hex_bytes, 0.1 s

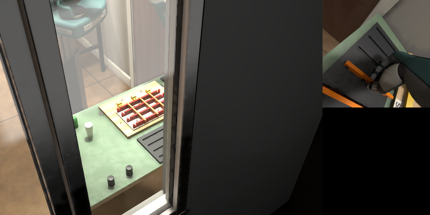R 138 1243 1678, -19 92 -34, 82 34 46, 3, tips 14 28 126, 21 45 118, 5 47 118. Base. Camera 1257, 1 66 75, 100 -1 0

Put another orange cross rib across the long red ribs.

7BC76173B81E850860FFF7F4807802800800800800800800800800800
